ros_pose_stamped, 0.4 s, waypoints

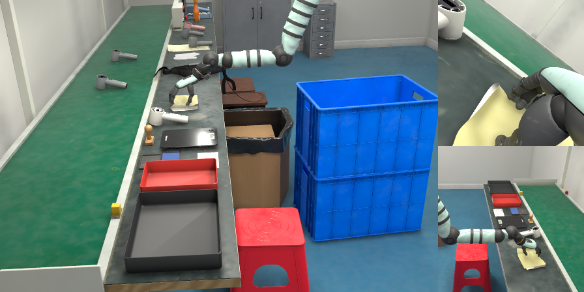R 595 42 18, 14 7 -99, 98 10 15, 53, tips 15 26 124, 25 97 126, 5 91 126, -15 96 121, -36 87 109. Base. Camera 463 2209 792, -1 -91 -42, -100 3 -4
pose: {position: {x: 0.5948, y: 0.0424, z: 0.0184}, orientation: {x: 0.667, y: 0.741, z: 0.075, w: 0.029}}
gripper: {position: 0.0533}
thumb: {thumb_x: 0.0154, thumb_y: 0.0258, thumb_z: 0.1242}
index: {index_x: 0.0251, index_y: 0.0972, index_z: 0.1258}
middle: {middle_x: 0.0050, middle_y: 0.0908, middle_z: 0.1262}
ring: {ring_x: -0.0152, ring_y: 0.0963, ring_z: 0.1214}
little: {little_x: -0.0363, little_y: 0.0865, little_z: 0.1093}
base: {forward: 0.0000, left: 0.0000, turn_left: 0.000}

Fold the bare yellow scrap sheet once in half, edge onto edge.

pose: {position: {x: 0.5944, y: 0.0434, z: 0.0123}, orientation: {x: 0.668, y: 0.743, z: 0.032, w: -0.019}}
gripper: {position: 0.0582}
thumb: {thumb_x: 0.0151, thumb_y: 0.0230, thumb_z: 0.1247}
index: {index_x: 0.0254, index_y: 0.0963, index_z: 0.1256}
middle: {middle_x: 0.0050, middle_y: 0.0956, middle_z: 0.1251}
ring: {ring_x: -0.0150, ring_y: 0.0964, ring_z: 0.1214}
little: {little_x: -0.0377, little_y: 0.0931, little_z: 0.1073}
base: {forward: 0.0000, left: -0.0002, turn_left: 0.000}
